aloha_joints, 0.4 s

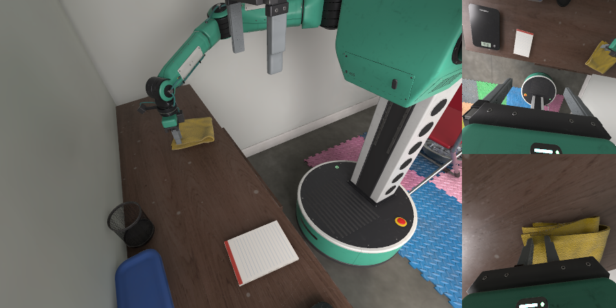R joints 92 35 -108 69 -84 73 -132, 760 -290 829, 1 0 -100, -26 -97 0, 24. L joints 130 25 -104 86 123 -96 59, 613 96 1214, 1 1 -100, 0 -100 -1, 110. Torso joints 589. Camera 782 423 1342, -22 -70 -68, -91 40 -12
[2.269, 0.434, -1.811, 1.509, 2.144, -1.676, 1.034, 1.00, 1.600, 0.616, -1.879, 1.205, -1.466, 1.273, -2.304, 0.21, 0.589]

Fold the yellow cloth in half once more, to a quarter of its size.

[2.269, 0.433, -1.811, 1.509, 2.144, -1.677, 1.033, 1.00, 1.596, 0.615, -1.880, 1.201, -1.468, 1.269, -2.306, 0.22, 0.589]
